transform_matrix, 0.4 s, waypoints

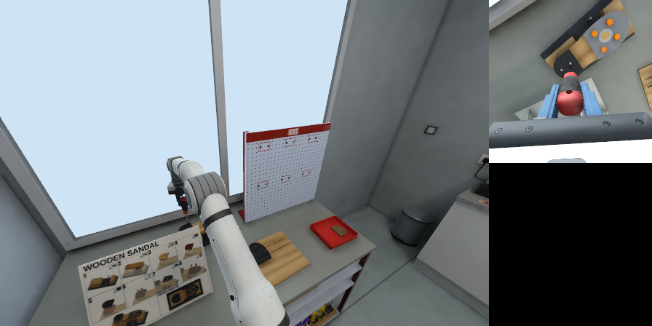R 752 112 288, 1 0 -100, -36 -93 -1, 31. Base. Camera 7 112 843, 82 -38 -43, -42 -91 0
matrix: 0.933 -0.359 0.014 0.752 -0.359 -0.933 0.000 0.112 0.013 -0.005 -1.000 0.288; gripper: 0.031
base: 0.000 0.000 0.000

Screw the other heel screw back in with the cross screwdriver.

matrix: 0.800 0.600 0.010 0.752 0.600 -0.800 0.006 0.113 0.012 0.001 -1.000 0.289; gripper: 0.022
